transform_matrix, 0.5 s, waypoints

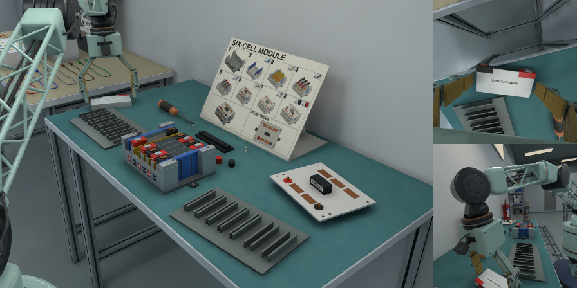R 837 -640 26, -13 5 -99, -35 -94 0, 163. Camera -680 3 668, 71 -53 -46, -60 -80 0
matrix: 0.927 -0.350 -0.134 0.837 -0.346 -0.937 0.051 -0.640 -0.143 0.000 -0.990 0.026; gripper: 0.163

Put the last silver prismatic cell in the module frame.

matrix: 0.928 -0.350 -0.128 0.837 -0.347 -0.937 0.046 -0.640 -0.136 0.002 -0.991 0.016
